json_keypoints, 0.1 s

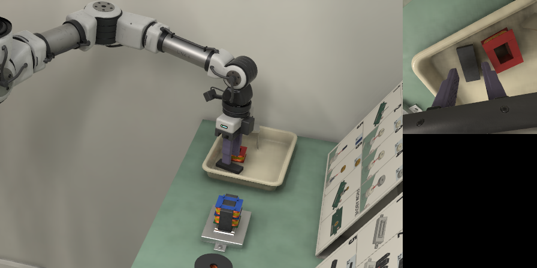R 800 -53 42, 0 0 -100, 79 62 0, 36. Camera 149 -1298 921, 36 78 -51, 92 -37 7
{"arm": {"points": [799.7, -53.1, 161.9, 777.7, -70.7, 41.9, 822.0, -35.9, 41.9]}}

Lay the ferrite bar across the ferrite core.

{"arm": {"points": [799.7, -53.1, 158.7, 777.7, -70.7, 38.7, 822.0, -35.8, 38.8]}}
